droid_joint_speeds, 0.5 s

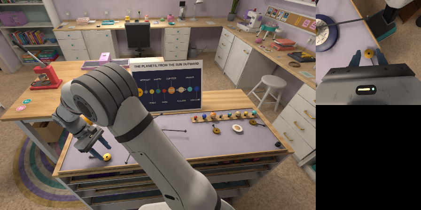R joints -50 38 96 -7 76 -10, 377 334 59, -22 -45 -86, -89 45 -1, 46. Torso joints 520. Base. Camera 6 141 658, 73 -8 -67, -11 -99 0

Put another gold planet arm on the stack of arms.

[0.00, 0.04, 0.02, 0.00, -0.05, 0.01, 0.58, 0.000, 0.000, 0.000, 0.000]
